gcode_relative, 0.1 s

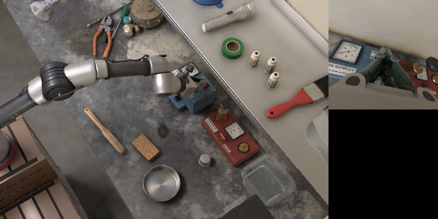R -4 -950 163, 0 -76 -64, -100 0 1, 0. Camera -640 -344 1607, 38 -25 -89, -54 -84 1

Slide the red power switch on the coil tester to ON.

G91 G1 X0.2 Y-0.1 Z-2.3
